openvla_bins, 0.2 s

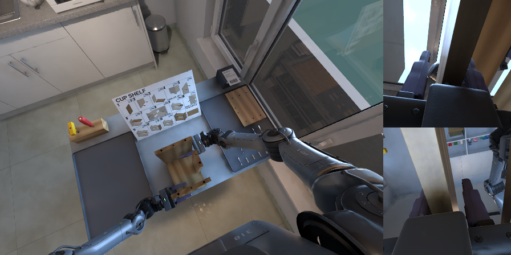R -56 126 845, -91 39 -13, 41 86 -30, 42. L -23 297 786, 91 -39 13, -41 -86 30, 47. Base. Camera 965, 0 -33 -94

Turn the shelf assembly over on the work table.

128 128 128 128 128 128 6 128 127 128 128 126 129 19 128 128 128
